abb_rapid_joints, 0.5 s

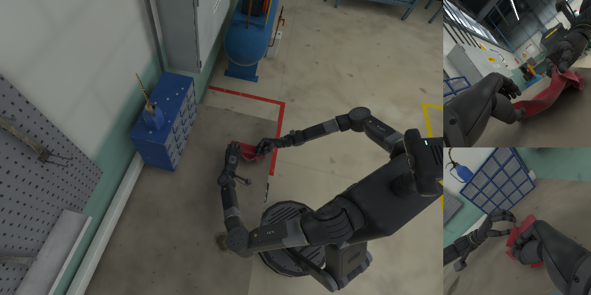R joints 66 19 -108 79 -117 -13 -88, 450 142 57, -31 91 -26, 95 30 -11, 0, tips 15 39 124, 19 51 126, 5 49 125, -13 47 122, -27 49 109. L joints 29 55 -53 84 3 24 52, 528 226 50, 53 -51 -68, -49 47 -73, 30, tips 15 -22 124, 21 -67 125, 4 -68 125, -12 -69 122, -27 -67 109. Torso joints 360. Camera 84 637 1169, 39 -27 -88, -51 -86 4
T_ROB_R: MoveAbsJ [66.1,18.7,-107.9,78.6,-117.5,-12.8,-87.6], vmax, fine, tool0;
T_ROB_R: g_MoveTo 0.0;
T_ROB_R: Set_thumb [15.0,38.7,124.3];
T_ROB_R: Set_index [19.2,51.1,125.8];
T_ROB_R: Set_middle [4.8,48.9,124.8];
T_ROB_R: Set_ring [-12.5,46.7,122.1];
T_ROB_R: Set_little [-27.1,49.0,109.4];
T_ROB_L: MoveAbsJ [29.0,54.8,-53.5,84.2,2.7,24.3,52.2], vmax, fine, tool0;
T_ROB_L: g_MoveTo 30.4;
T_ROB_L: Set_thumb [15.2,-22.0,124.4];
T_ROB_L: Set_index [20.8,-66.9,125.4];
T_ROB_L: Set_middle [4.1,-67.9,125.2];
T_ROB_L: Set_ring [-12.1,-68.5,121.6];
T_ROB_L: Set_little [-27.2,-67.3,109.2];
Set_torso [359.6];

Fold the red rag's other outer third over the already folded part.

T_ROB_R: Set_thumb [17.4,60.0,115.9];
T_ROB_R: Set_index [19.3,37.9,120.4];
T_ROB_R: Set_middle [5.0,43.5,122.1];
T_ROB_R: Set_ring [-12.5,46.5,122.0];
T_ROB_R: Set_little [-27.5,49.4,109.4];
T_ROB_L: MoveAbsJ [29.3,55.3,-54.3,83.9,2.4,24.3,52.9], vmax, fine, tool0;
T_ROB_L: g_MoveTo 12.4;
T_ROB_L: Set_thumb [15.3,-31.3,124.5];
T_ROB_L: Set_index [20.8,-57.2,125.5];
T_ROB_L: Set_middle [4.1,-58.1,125.3];
T_ROB_L: Set_ring [-12.1,-58.8,121.6];
T_ROB_L: Set_little [-27.2,-57.5,109.2];
